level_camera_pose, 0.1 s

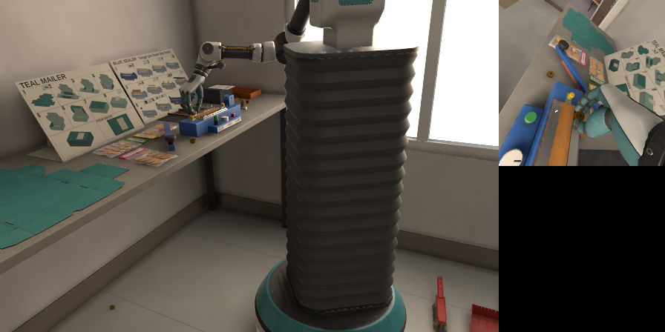R -237 412 1598, 1 100 1, -73 1 -69, 14, tips 16 34 123, 24 60 125, 6 65 125, -10 40 65, -21 39 58. Base. Camera 1277, -2 38 92, 100 5 0
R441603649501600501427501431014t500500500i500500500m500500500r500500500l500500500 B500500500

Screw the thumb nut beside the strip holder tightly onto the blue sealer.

R440603649499600500405500467000t502520493i498487496m499486494r500500497l501500498
